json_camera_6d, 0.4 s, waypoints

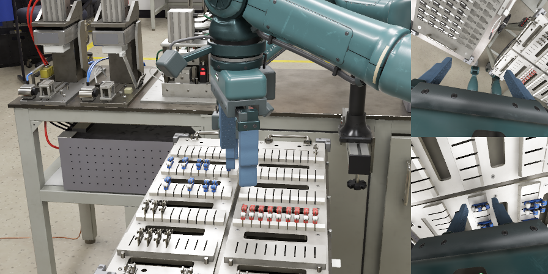R 63 52 1481, 3 93 36, -16 36 -92, 50. L 40 25 794, 2 93 37, -16 -36 92, 110. Base. Camera 1432, -2 -93 -37
{"right": {"position": [0.063, 0.052, 1.481], "rotation": [0.986, 0.035, -0.161, -0.163, 0.362, -0.918], "gripper": 0.050}, "left": {"position": [0.040, 0.025, 0.794], "rotation": [-0.986, 0.082, -0.143, -0.163, -0.357, 0.920], "gripper": 0.110}, "base": [0.000, 0.000, 0.000]}

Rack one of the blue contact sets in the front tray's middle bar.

{"right": {"position": [0.057, 0.060, 1.486], "rotation": [0.986, 0.039, -0.163, -0.166, 0.363, -0.917], "gripper": 0.050}, "left": {"position": [0.040, 0.025, 0.794], "rotation": [-0.986, 0.082, -0.143, -0.163, -0.357, 0.920], "gripper": 0.110}, "base": [0.000, 0.000, 0.000]}
